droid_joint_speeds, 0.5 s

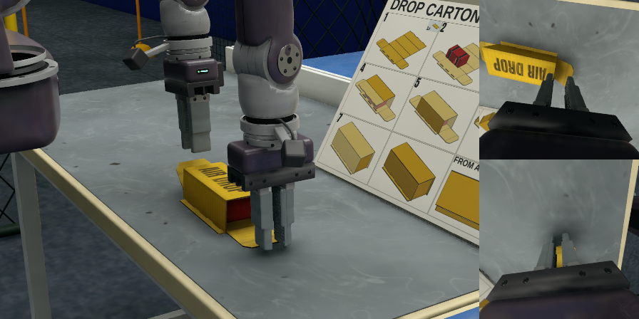R joints -3 41 30 105 -12 3 -73, 379 -173 20, 0 -1 -100, -100 4 0, 16. L joints -17 37 21 109 25 14 -10, 388 64 80, -1 -10 -99, 4 99 -10, 26. Torso joints 773. Base. Camera -74 -965 416, 44 84 -31, 88 -47 -3

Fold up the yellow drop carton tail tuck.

[0.00, -0.01, 0.00, 0.01, 0.00, 0.00, 0.00, 0.83, 0.38, -0.21, 0.47, -0.25, 1.10, 0.30, -1.42, 0.73, 0.000, 0.000, 0.000, 0.000]
